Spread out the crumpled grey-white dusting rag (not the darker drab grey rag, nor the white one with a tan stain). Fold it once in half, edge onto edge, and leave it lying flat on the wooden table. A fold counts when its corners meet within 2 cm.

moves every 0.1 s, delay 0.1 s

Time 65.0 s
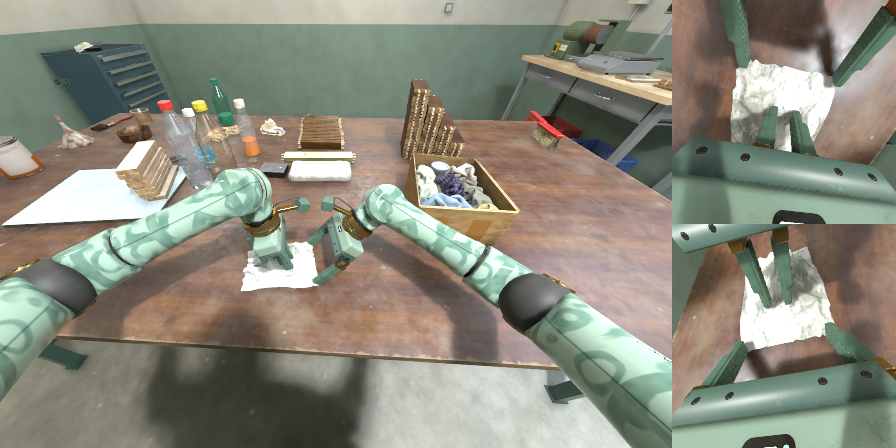C545 R487614332431571486480500598109e575581288 L472614329521598503516499401045e402574287

L494502499500499500534
L493501499500500500540
L491500498500501500527
L489500498
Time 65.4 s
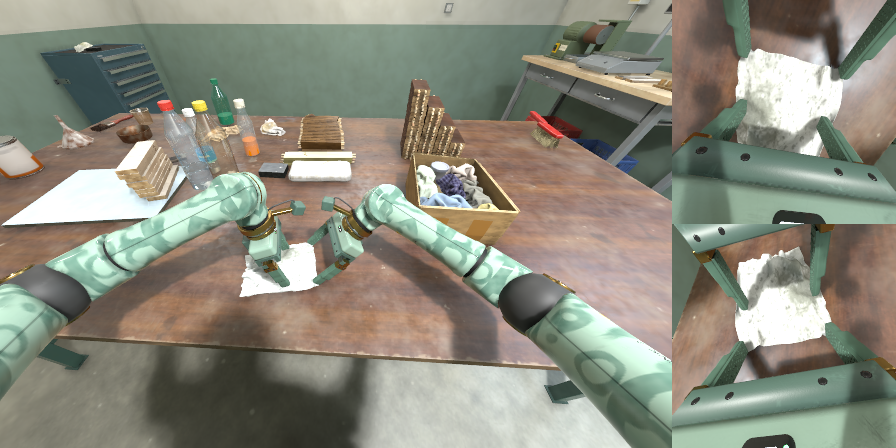C545 R487614332431571486480500598109e575581288 L469615328520598503516500401106e399574285

L483500497
L477499496
L473499496
L473500496
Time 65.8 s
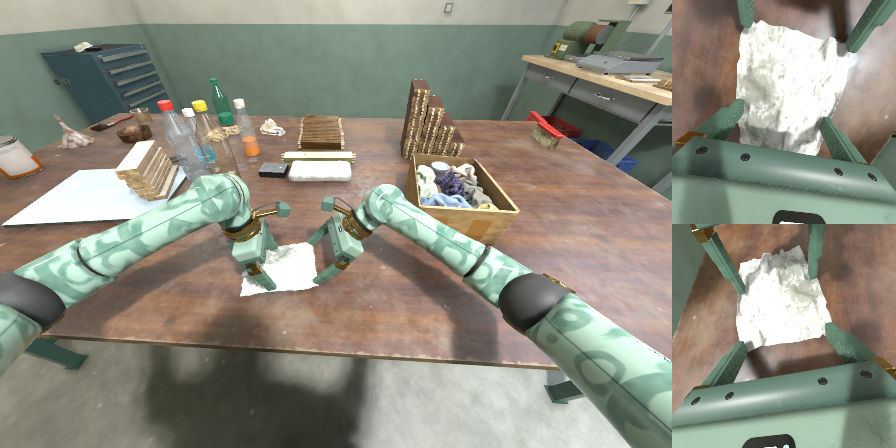C545 R487614332431571486480500598109e575581288 L461614327521598503516499401106e394573282

L474500496
L474500496
L474500496
L475499496500499501500
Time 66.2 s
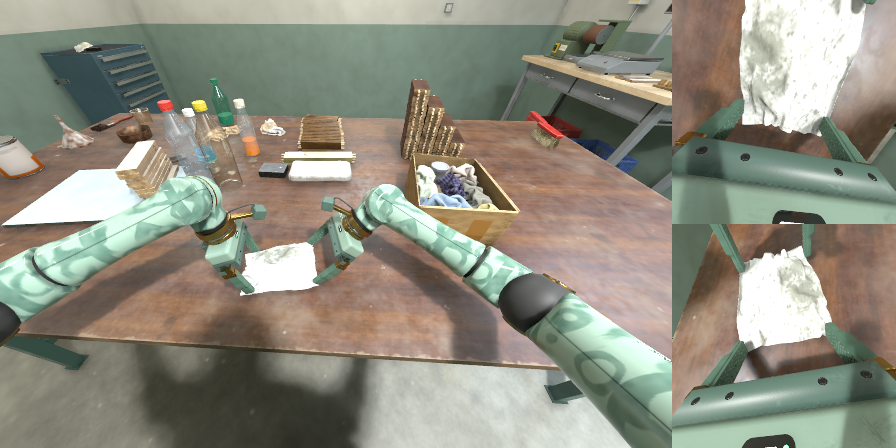C545 R487614332430571486480500598109e575581288 L449614325521598503516499401106e386571275

L482496497500497504500
L491493499498494506500
L501489500497490509500
L507486501497488511500
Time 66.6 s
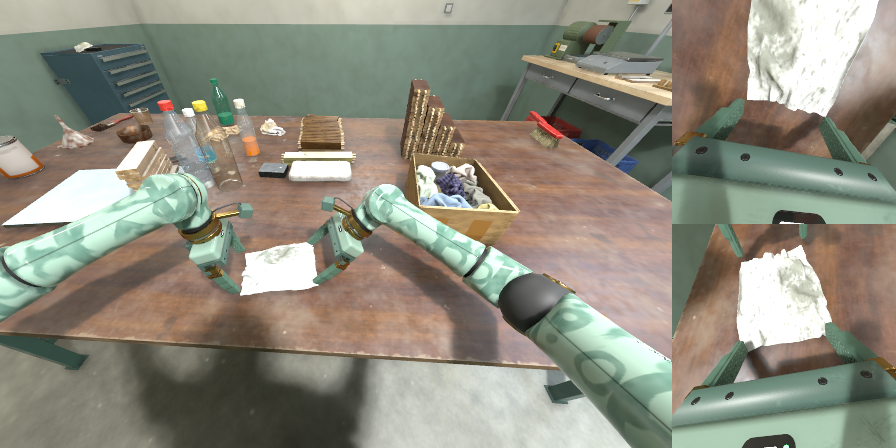C545 R487614332431571486480500598109e575581288 L443612324514599502523499403106e383567272

L508486501497490511500
L506490501497489508479
L504495500498477504500
L502498500499463502467
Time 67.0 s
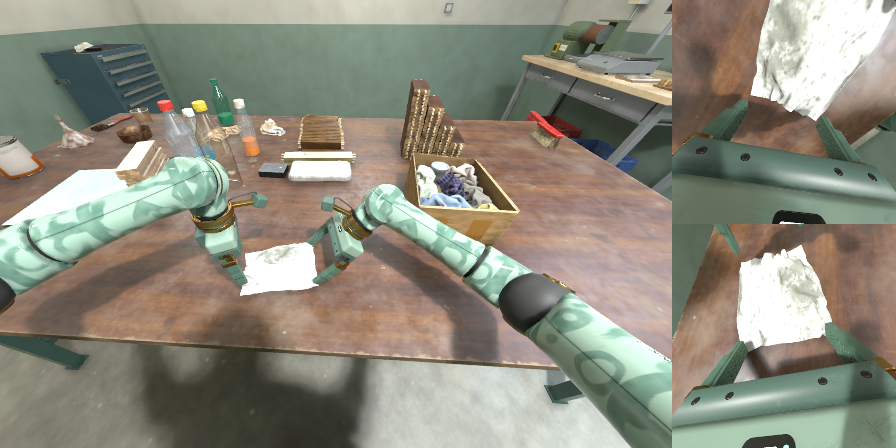C545 R487614332431571486480500598109e575581288 L446607325501600500541500409085e388562281

L500499500499457500500e500494502
L500500500499455500479
L500500500499455500500
L501500500500455500479
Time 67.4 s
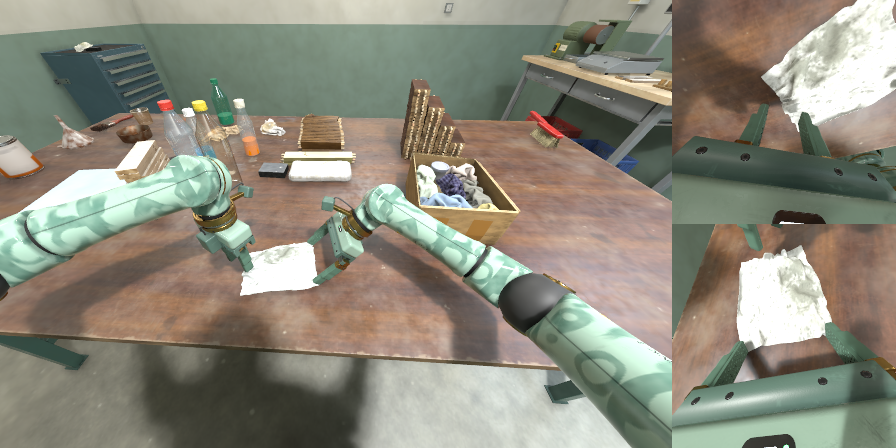C545 R487614332431571486480500598109e575581288 L446607325500600499592500460043e388557282

L501500500500455500500
L500500500499458500500
L500499500499474500500
L500500500500491500500
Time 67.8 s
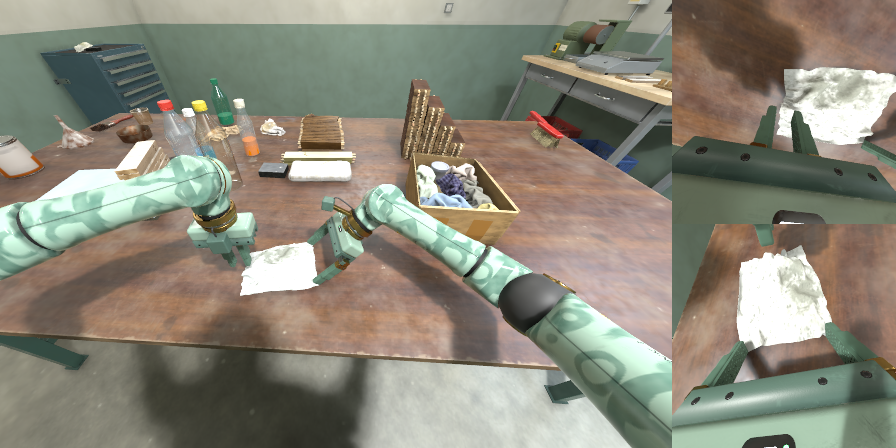C545 R487614332431571486480500598109e575581288 L446607325500600499599500513022e387555282

hold
L500500500500500500500
hold
L500499500500503500513
R501499500 L500500500500519500500
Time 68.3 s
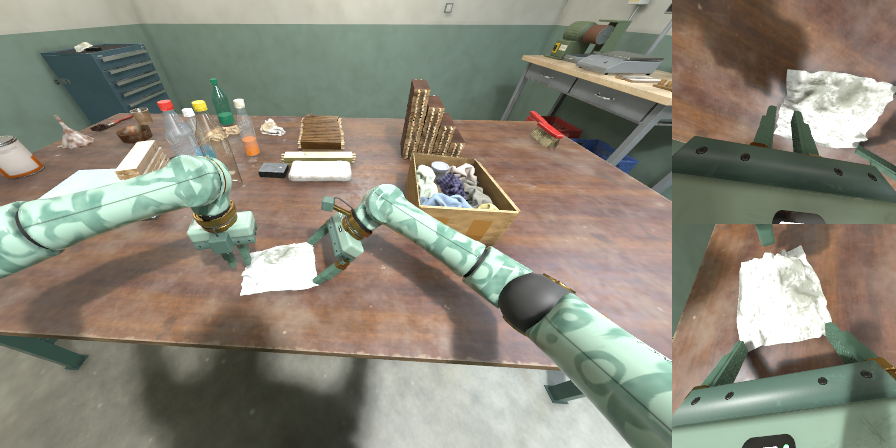C545 R487614332431571486480500598109e575581288 L446607325500600500599500516022e387554282

R501493500 L500500500500536500518
R500489500500501499500 L500500500501544500500e502511499
R500489499500502499489 L500499499501545500513
R499493497 L500500499500545500500
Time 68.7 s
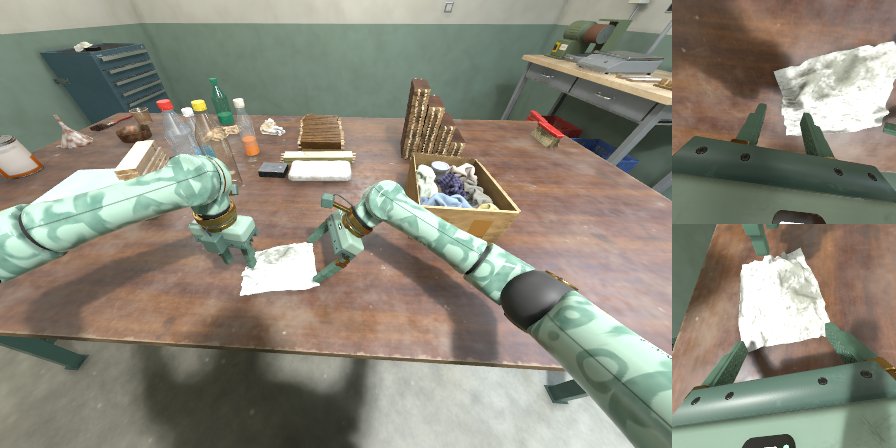C545 R487611332431571487481500598109e576579289 L446607324500600500593500464061e387558282

R498496496500500500490 L500500500500545499513
R498499497500500500500 L500500499501545499500
R498501499 L500500499501542499500
R499502499 L502502500502529497500
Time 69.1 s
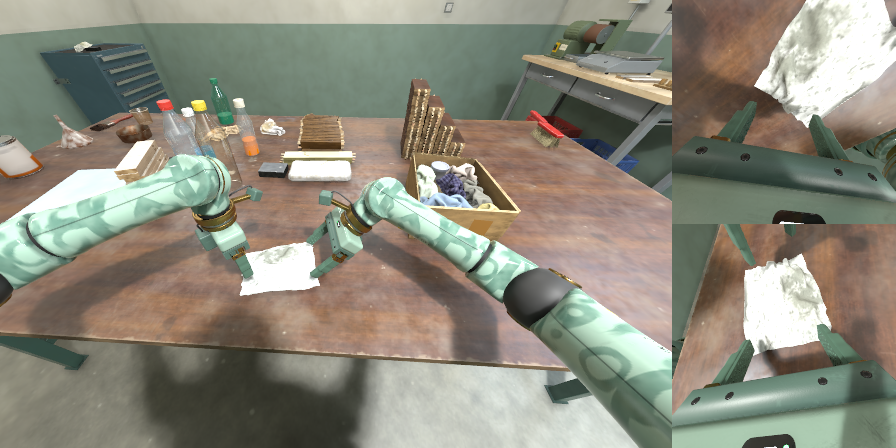C545 R486610331431572487482500598089e576579289 L446607324500600499557499418075e388560281

R500503499 L503505501503515494500
R500503499 L505508500503510491500e496517488
R499504499 L506510500504510489500
R500506500 L505512501504508490500
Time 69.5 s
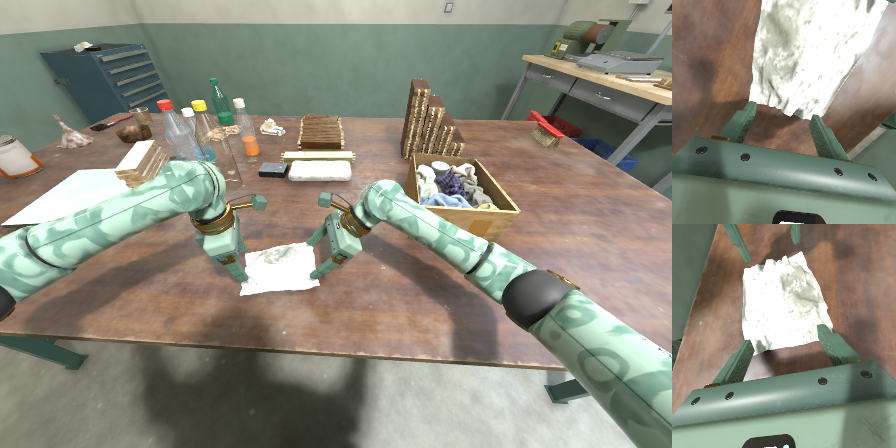C545 R486611331431572487482500598089e576579288 L447609325509600501528499404075e387566278

R500507500 L504513501503506493500
R500507500 L502511500501504496500
R500507499 L501509499
L500505499
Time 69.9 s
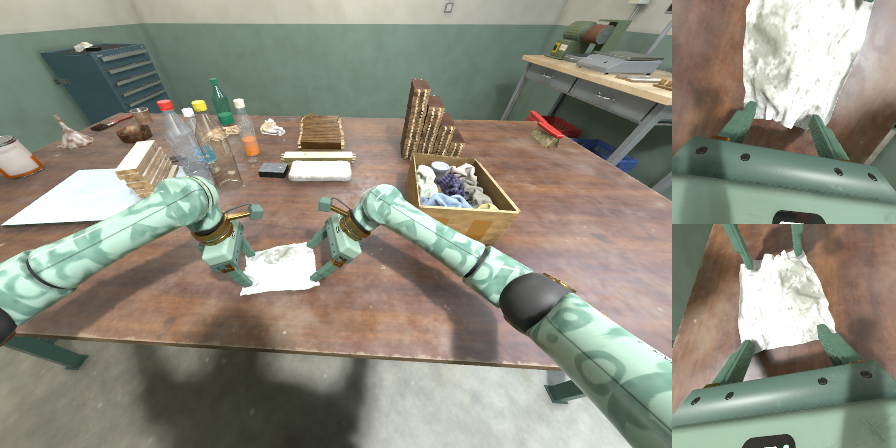C545 R486614331431572487482500598089e575581288 L449615325520598504518500402075e386571273

R500504499500500499505 L500503499500499500507
hold
hold
hold
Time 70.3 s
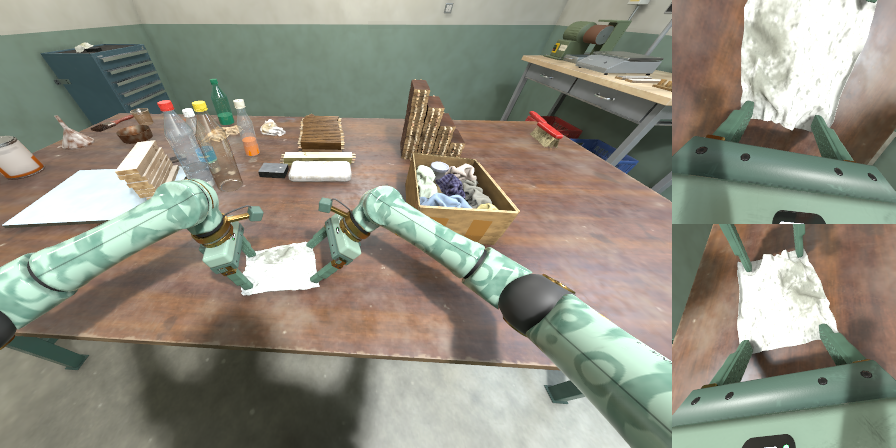C545 R486614331431571488482500598094e575581288 L449615325521598504518501402081e385572273

R501504500500500499506 L500503500499500500511
hold
R500504500500500499506 L500503500500500501508
hold
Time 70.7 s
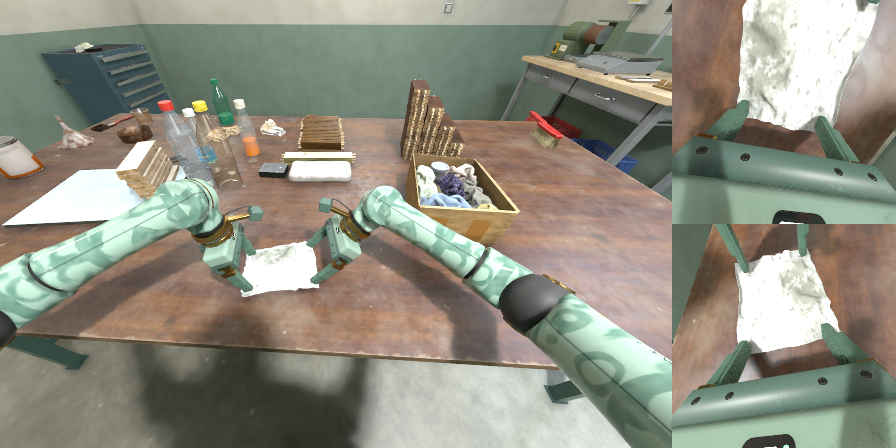C545 R486614331431571488482500598105e575581288 L449615325521598504518501402100e385572273

R500504500500500499504 L500503499499500500506
hold
hold
hold
L498503499
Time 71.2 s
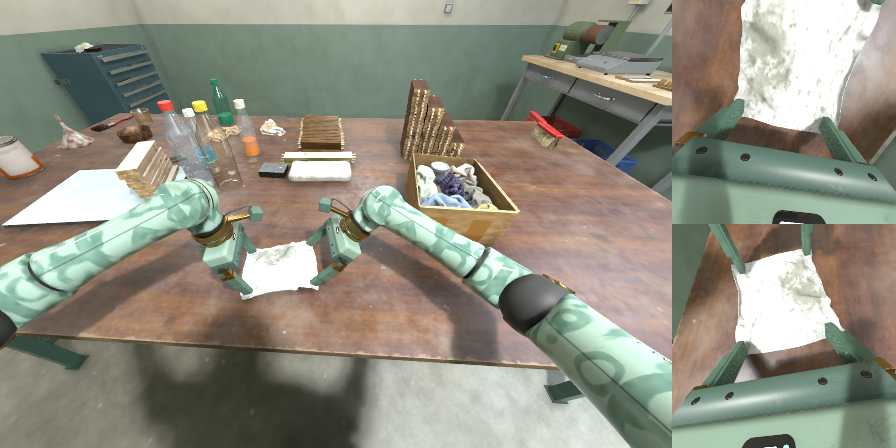C545 R486614331431571488482500598109e575581288 L449615325520598504518500402106e385572273

L496503499
L494503499
L494502499
R501504499 L496497499
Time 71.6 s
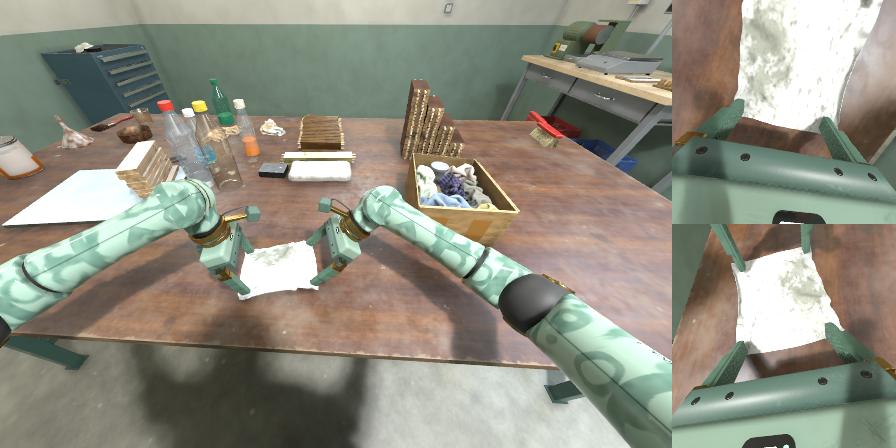C545 R486614331431571488482500598109e575581288 L448615325521598504518500402106e385572273

L497491499
L497485499499497503500
L496484500498494506500
L496488499497491510500
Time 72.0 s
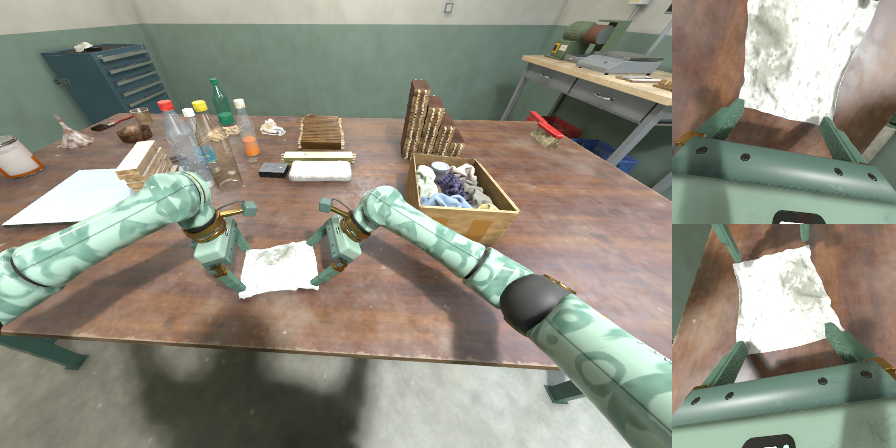C545 R486614331431571488482500598109e575581288 L446611325518598504521500402106e384569273

L496492499496490512500
L496494499496491510500
L497495499497489508479
L498497500498477505500
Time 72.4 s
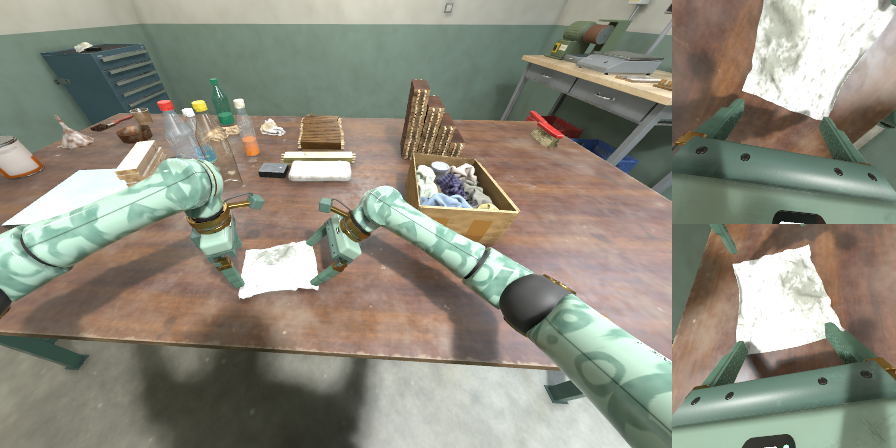C545 R486614331431571488482500598109e575581288 L444607324502600500535499406101e386563279

L500499500499463502478
L501500500500456500500
L500500500500455500479
L500499499499455500500
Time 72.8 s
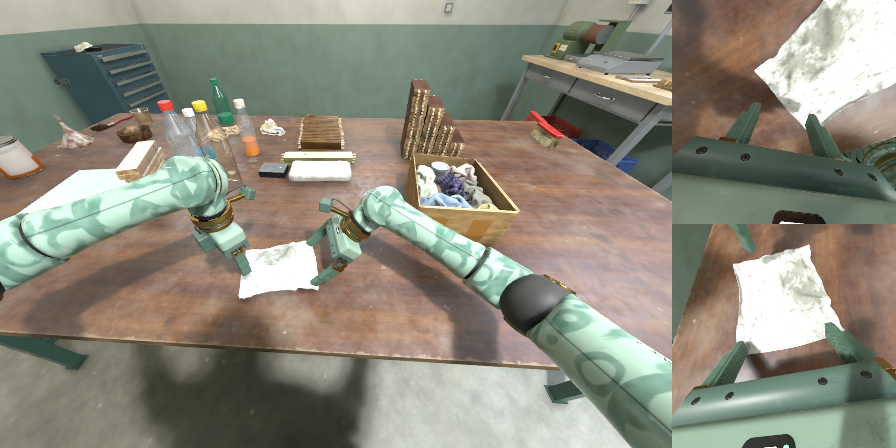C545 R486614331431571488482500598109e575581288 L444607324499600500584500445043e387558281

L500499500499455500479e498495500
L501500500500455500500
L500500500500458500500
L500499500500474500500
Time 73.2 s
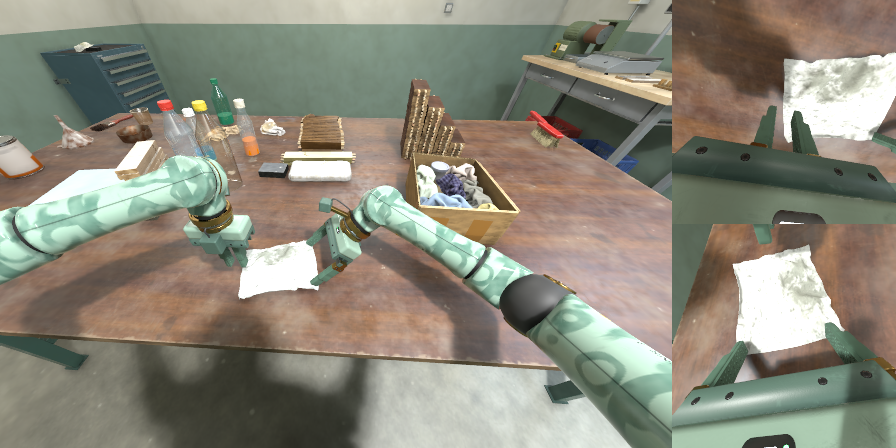C545 R486614331431571488482500598109e575581288 L444607324500600500600500509022e386555281

hold
L501500499500499500500
hold
hold
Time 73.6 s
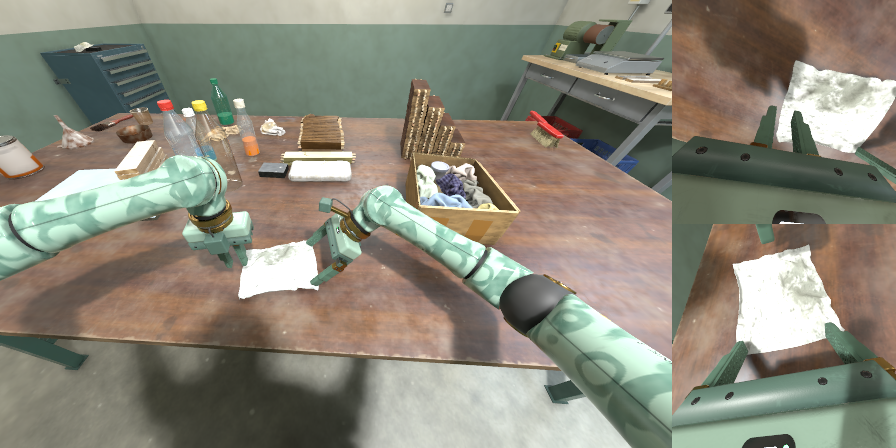C545 R486614331431571488482500598109e575581288 L444607324500600500599500517022e386555281

hold
hold
L500500501
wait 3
L501506499
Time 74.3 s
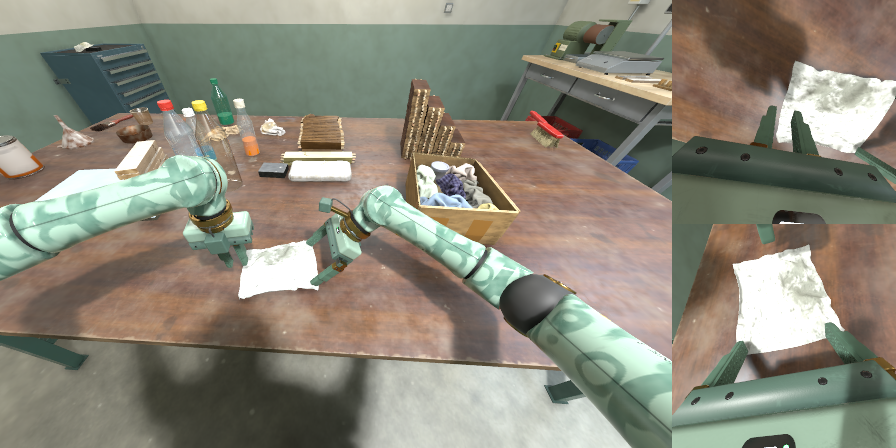C545 R486614331431571488482500598109e575581288 L444607324500600500599500517022e386555281

L501518499
L501523499
L501519499
L500511500
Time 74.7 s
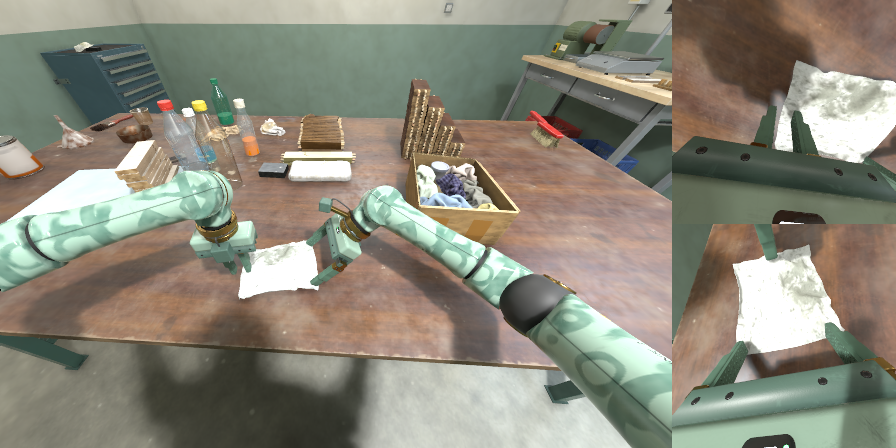C545 R486614331431571488482500598109e575581288 L445614324500600500599500516022e387558281

L500506500
hold
R500504500
L500502500500500500493
L502502500
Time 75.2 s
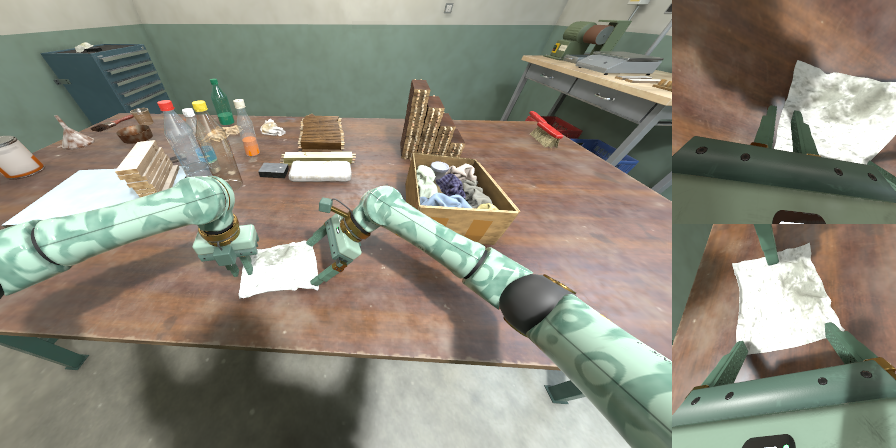C545 R486614331431571488482500598109e575581288 L445616324500600500599500516022e387560281

L503502500499500500491
L503502501
L503502501500500500495
L504502500
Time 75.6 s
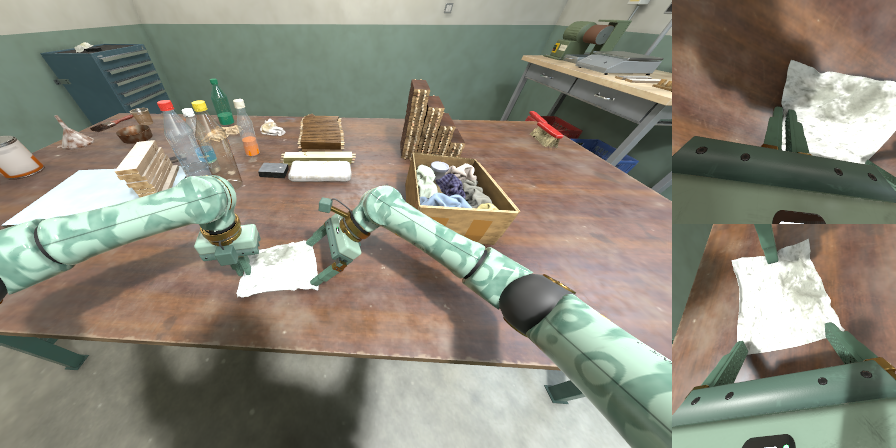C545 R486614331431571488482500598109e575581288 L446616324500600500599500516007e387560281

L503502500
L502502500
hold
hold
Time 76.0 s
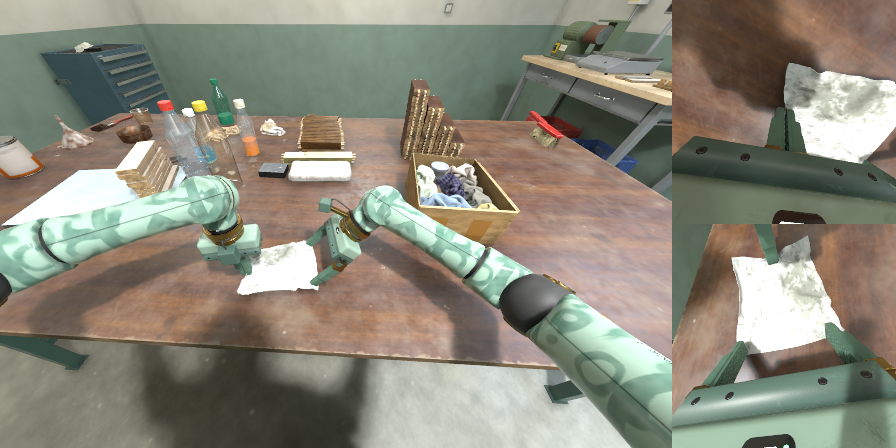C545 R486614331431571488482500598109e575581288 L447616325500600500599500516002e388560282

hold
L501494500
L503486500
L506476501
L510471501499500501500
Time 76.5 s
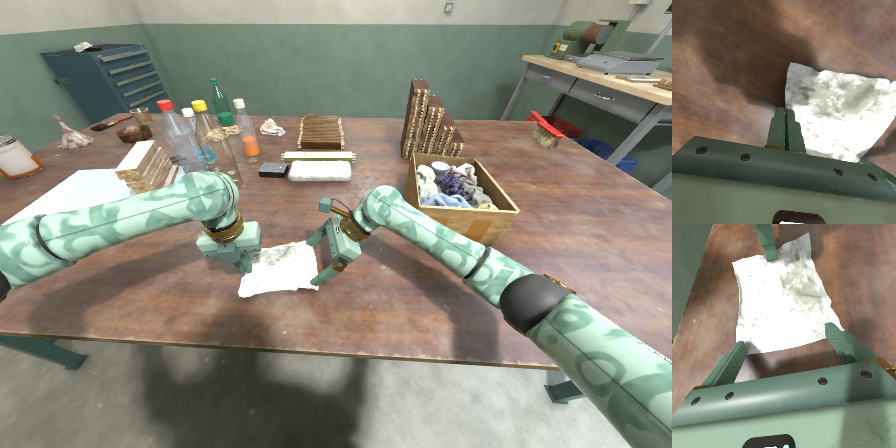C545 R486614331431571488482500598109e575581288 L448612325500600500599500516002e388557283

L515471502
L520474504
L524479504
L527484504
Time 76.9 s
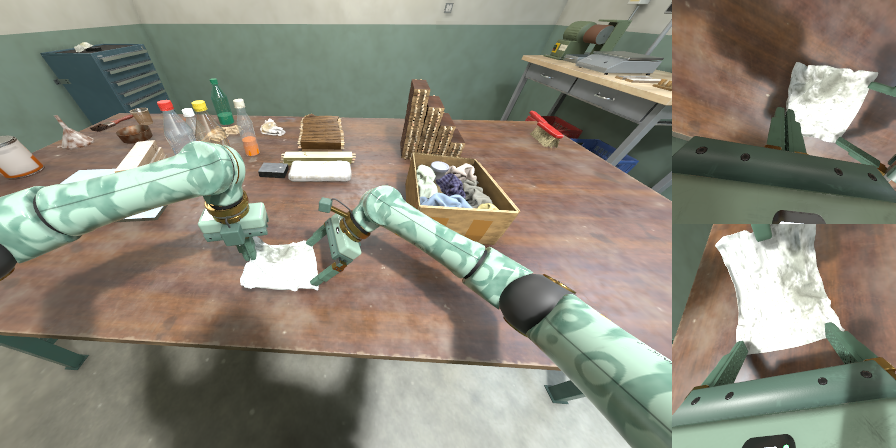C545 R486614331431571488482500598109e575581288 L454601326499600499599501516002e392551288

L530489504
L532494504500500499500
L533501505
L531506505e526508512
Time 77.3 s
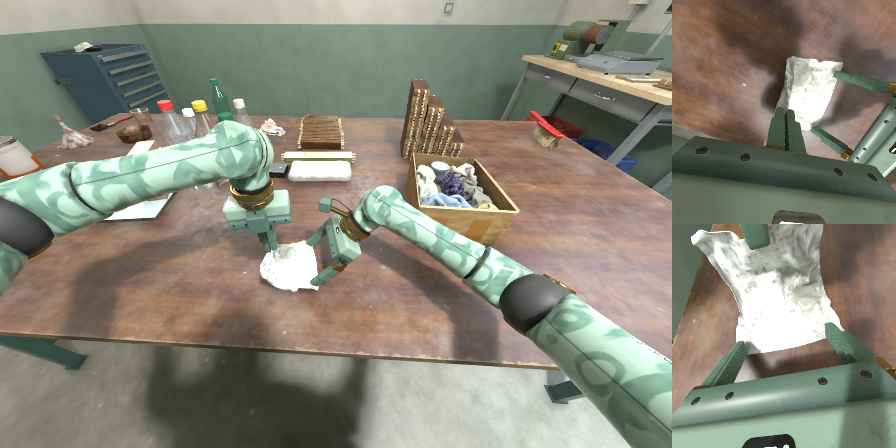C545 R486614331431571488482500598109e575581288 L466596328499600499599501516002e402547295

L525508503
L518508502
R501502500 L511506502
R503499500 L506504501
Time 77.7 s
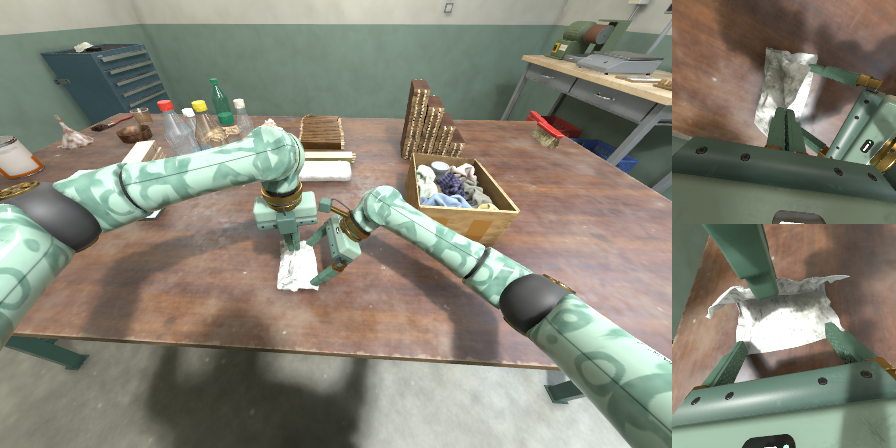C545 R486614331431571488482500598109e575581288 L478599330500600499599501516002e413550300

R505496500 L506505501
R508492501500500500500 L507506500
R513492502 L507506500
R518493502500501501497 L507507501
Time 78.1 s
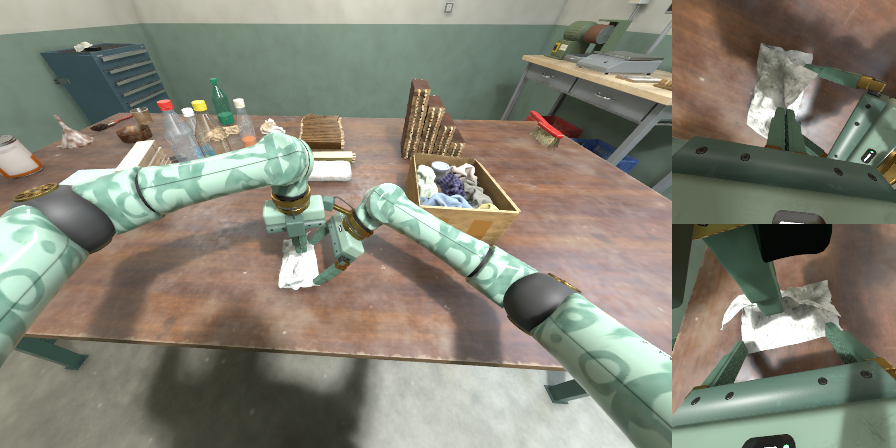C545 R488612331431572488482500598109e577580288 L481601330500600500599500516002e415551300

R521493503 L507508501
R521492503 L506508500
R517493502 L505507500
R513494501 L503506500
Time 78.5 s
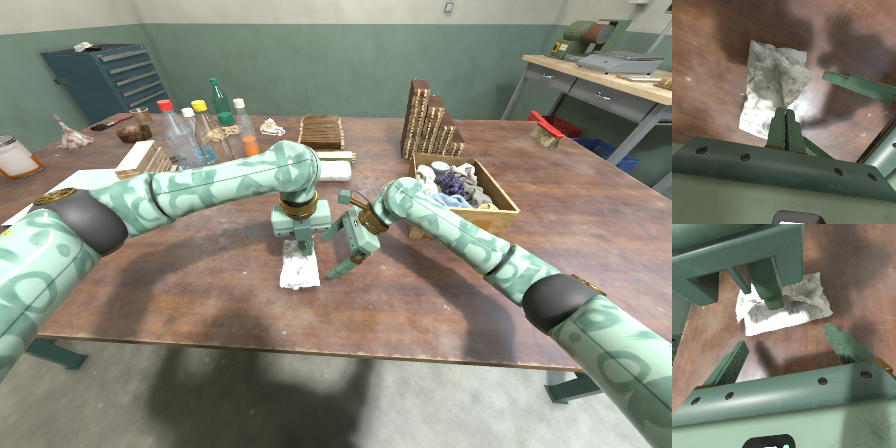C545 R496609333431571488483500599106e583579287 L483604330500600500599500516002e417554301

R508496501
R502498500499500500497
hold
R499500499500500500500
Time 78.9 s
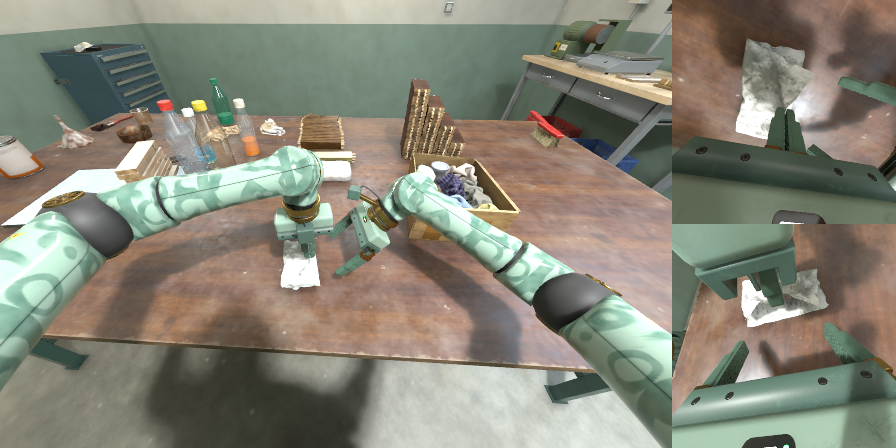C545 R500608333431571488483500599103e586578286 L484606331500600500599500516002e418555301

hold
hold
hold
L501499500500500500510
L502497500500500500518
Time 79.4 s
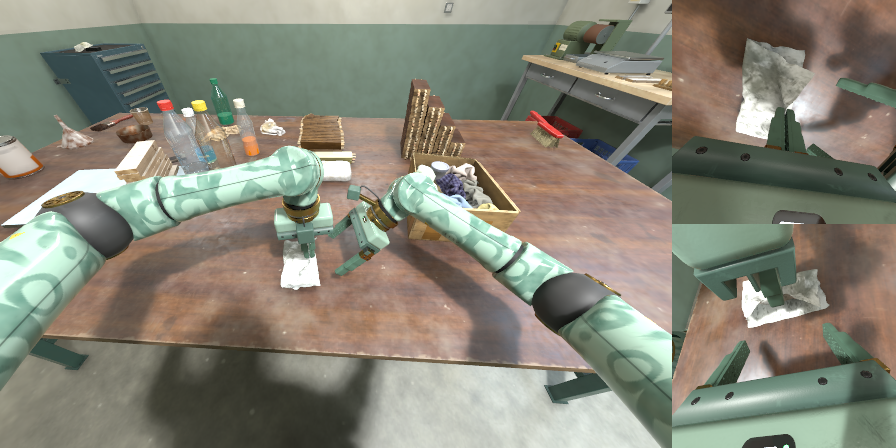C545 R500608333431571488483500599103e586578286 L484606331500600500599500516002e418555301

L502495499
L501493499
L499490499
L496489499
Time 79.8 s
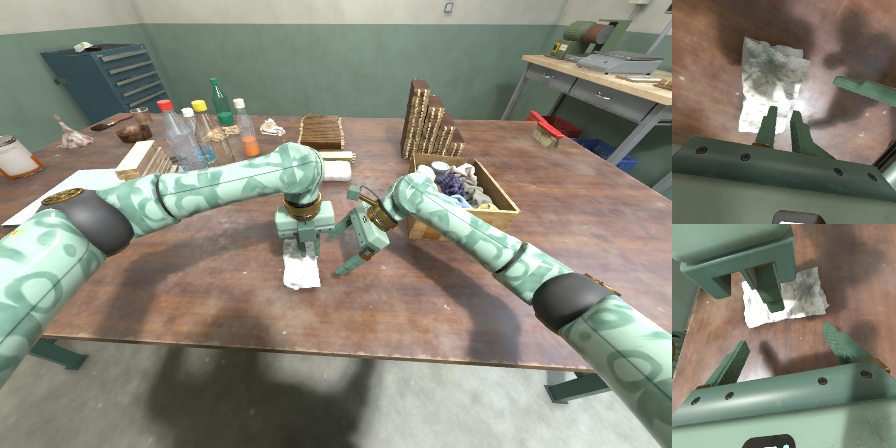C545 R500608333431571488483500599103e586578286 L485604331500600500599500516020e419553301

L488491498
L480495496
L474503495
L472509494
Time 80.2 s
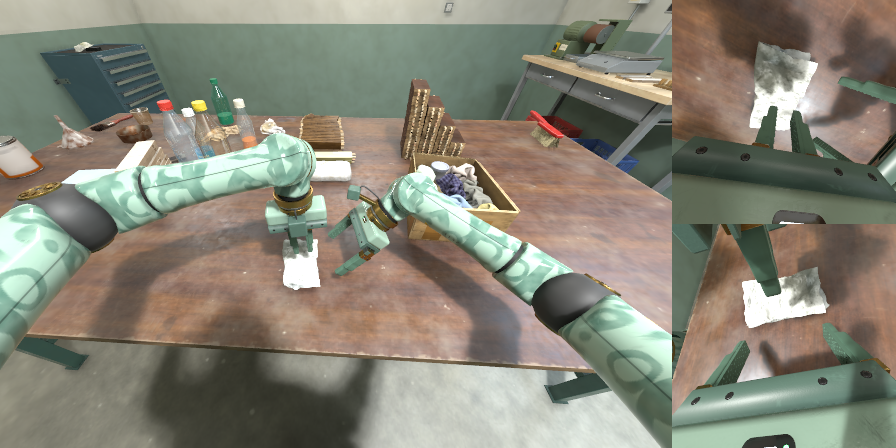C545 R500608333431571488483500599103e586578286 L480601330500600500599500516020e414551300

L475510495
L481508497500503500518
L490504498501521500500e492512494
L497501499501541500533e499515497
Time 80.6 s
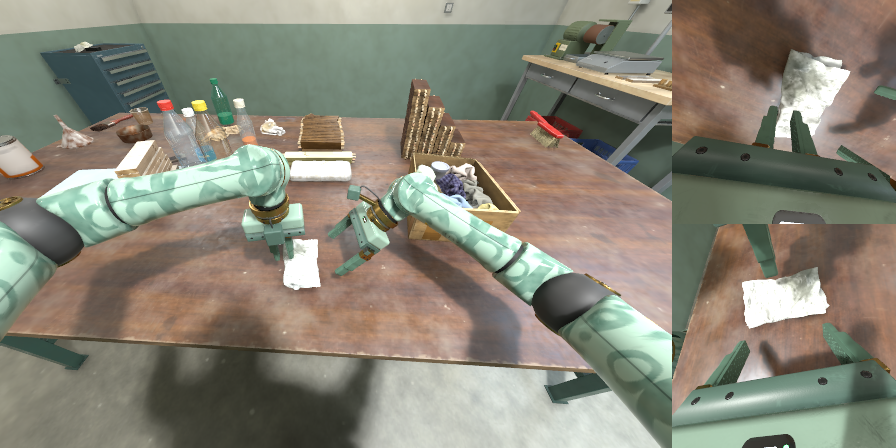C545 R500608333431571488483500599103e586578286 L469605328500600500599500511036e404555295

L500500500501550500500
L500499500501552500518
L499499499501552500500
L500500499501552500517e504514497
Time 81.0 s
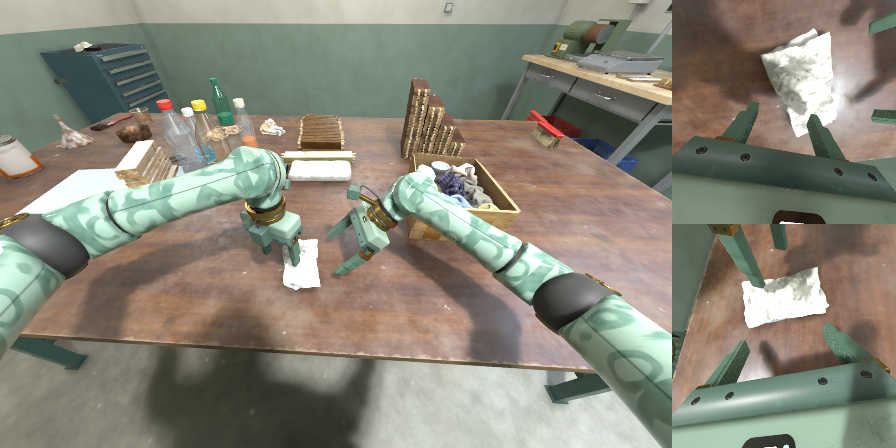C545 R500608333431571488483501599103e586578286 L469605328500600500586500448073e405559294

L500500499500552500500
L500500499500549500500
L500500500501530500500
L500500500501510500500
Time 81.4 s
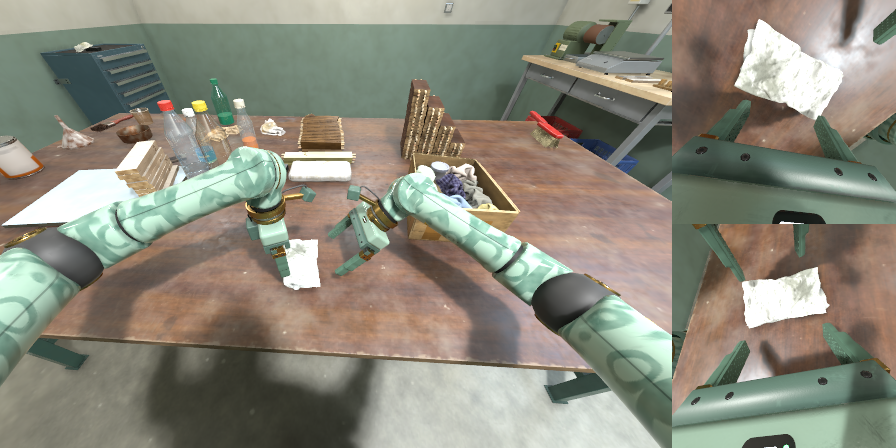C545 R500608333431571488483500599103e586578286 L469605328500600499526499403090e406564293

hold
L500499499500500500500
hold
R500499501500500500484 L500499499500500500486
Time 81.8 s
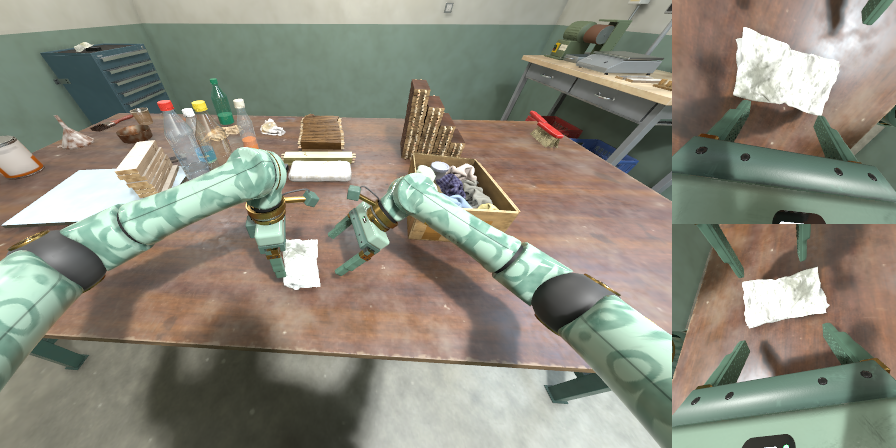C545 R500608333431571488483501599103e586578286 L469605328500600500517500401090e406565293

R498499505500501500500 L501499496500499499500
R494500509500503500465 L503500492500497498473
R491500514501504500500 L504500488501496496500e495508495
R489499518501505500467 L505499485501496495474
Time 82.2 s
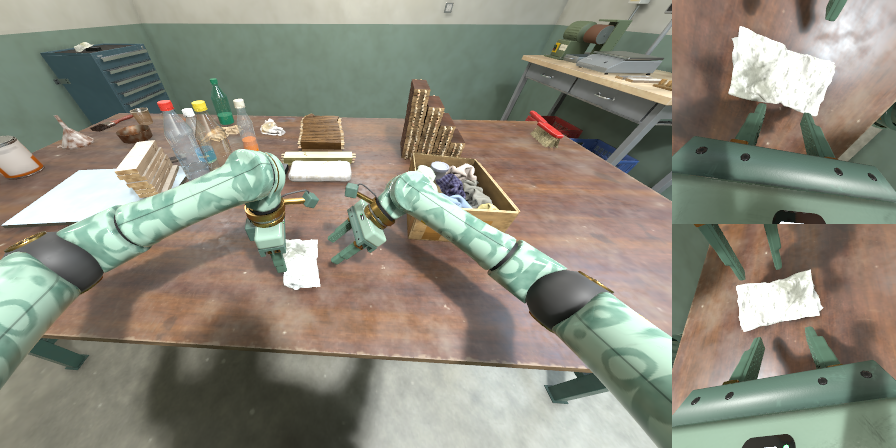C545 R498608336430571490486501599057e584578287 L470605325502600500519500402050e406565293

R488499520500505500500 L505500484501496495500
R488499519500505500480 L505501485501496496489
R489500514501504500500 L505506488501496497500
R490500509501502500495 L503510492
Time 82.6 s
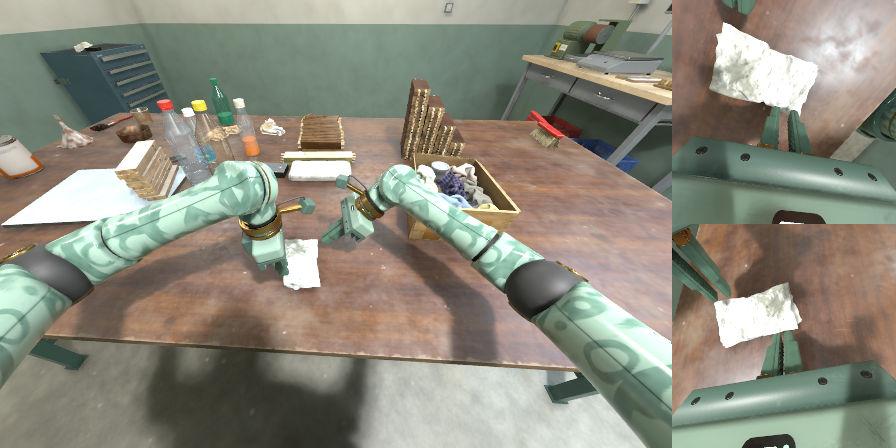C545 R493608344430571495493500600004e577576290 L472606319509600503525500403013e403568290

R492500505 L502513495500499499500
R494501502500501500500 L500514498
R496501499 L500513500
R498500499 L500511500
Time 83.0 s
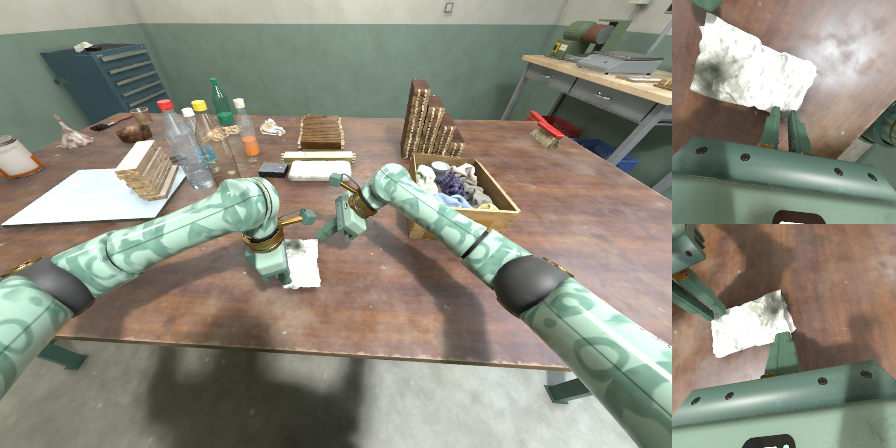C545 R490608346430571496494500600000e572575291 L473612318510599503527500404013e402573287

L500509499
R499499499 L500506499
L500503499
hold
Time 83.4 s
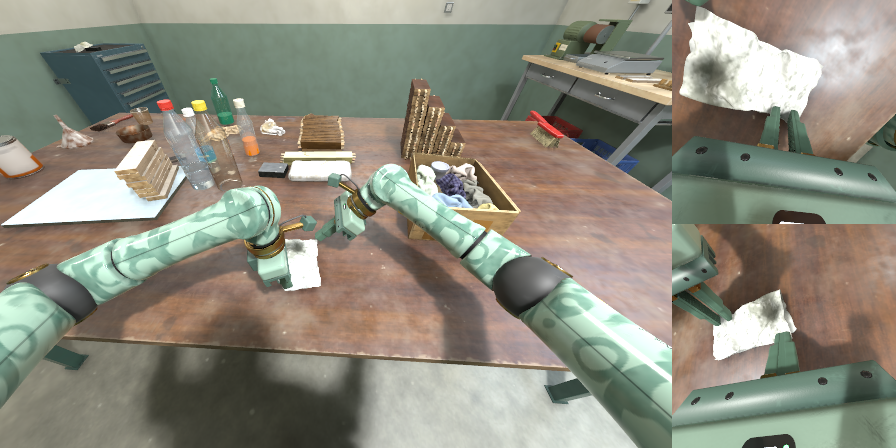C545 R489608346430571496494500600000e572575291 L473615318510599503527500404013e402575286

R500500500
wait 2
R497501500
R494503500
R491506499
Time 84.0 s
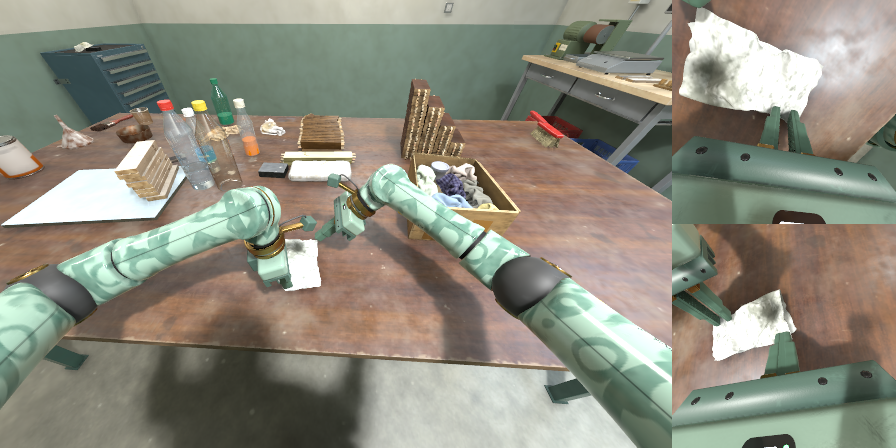C545 R489609346430571496494500600000e571575291 L473615318510599503527500404013e402575286

R490508499
R494509500
R498509500
R500507500
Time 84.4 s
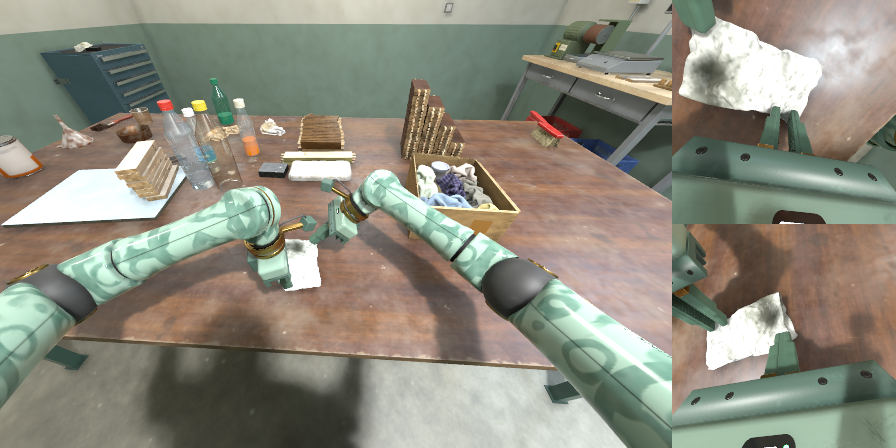C545 R485612346430571496494500600000e568576291 L473615318510599503527500404013e402575286

R500505500
R499503500501498500500
R498502501500497500500
R496503503500497500500
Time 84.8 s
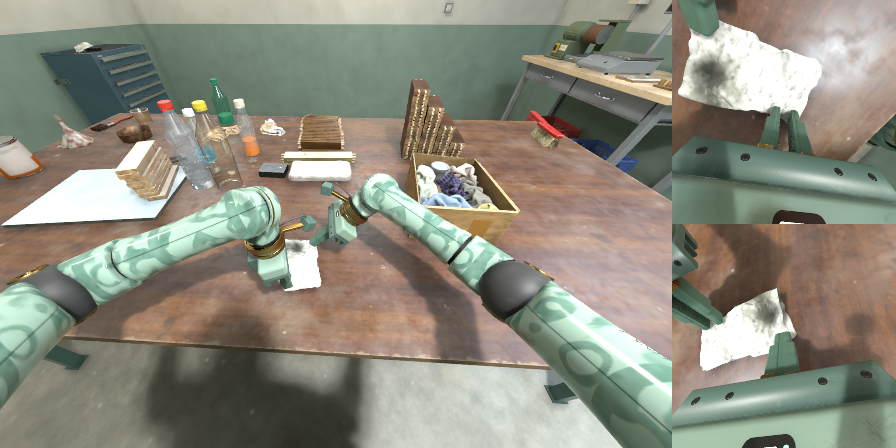C545 R485614347429570495492499600000e566577291 L473615318510599503527500404013e402575286

R495503503500496500500
R496503503500495499500
R496503503500496499500
hold
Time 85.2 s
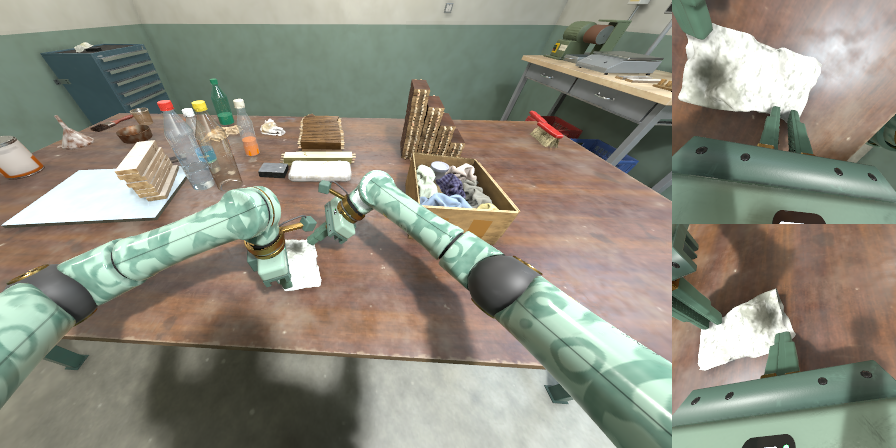C545 R483614348429570491487500599000e562575293 L473615318510599503527500404013e402575286

hold
hold
R500498500
R501493500500499499500
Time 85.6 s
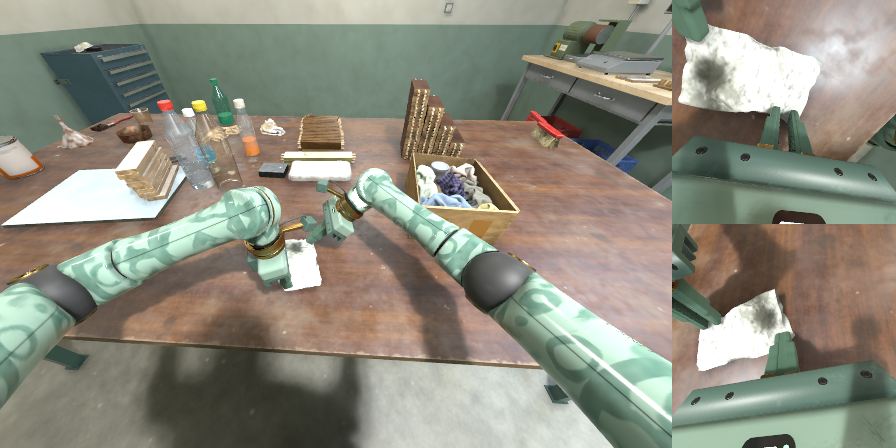C545 R483614348430570490486500599000e560574293 L473615318510599503527500404013e402575286

R504492502500498499500
R508494505500496499500
R510499506500497500500
R510503505
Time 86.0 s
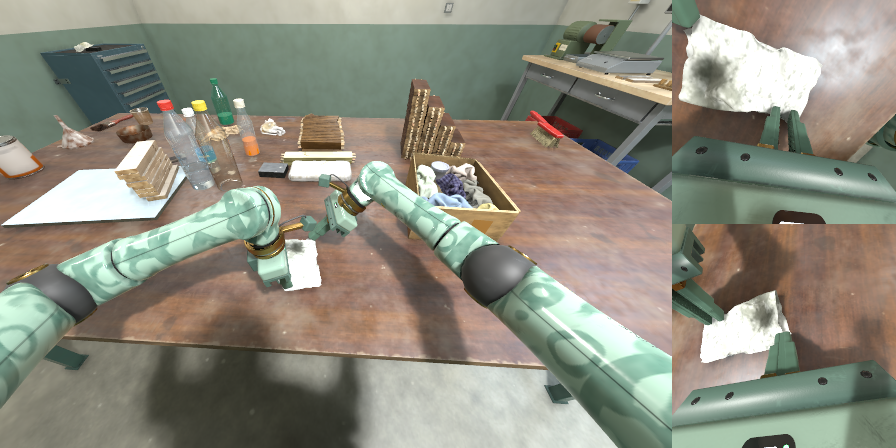C545 R486612350431571487481500598000e559571294 L473615318510599503527500404013e402575286

R506505503
R502506501
R500504500
R500501500
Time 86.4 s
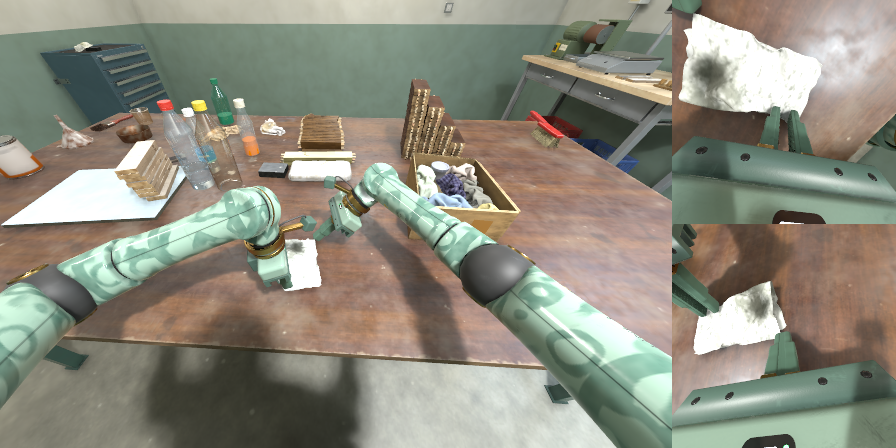C545 R487614351431571487481500598000e559571294 L473615318510599503527500404013e402575286

hold
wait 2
R498500498500499500500
R496501496
R494501497500498500500
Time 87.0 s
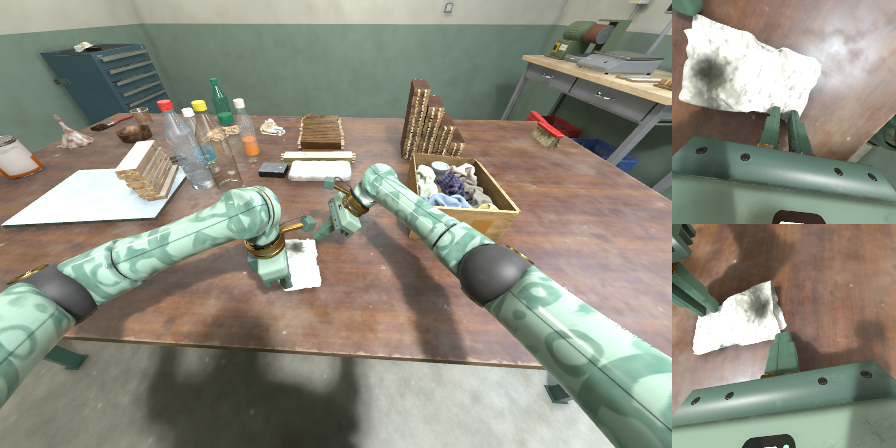C545 R486614350431571486481500598000e558572294 L473615318510599503527500404013e402575286

R493501498500498500500
R490501500500498500500
R490501502500497500500
R490501503 L500501500
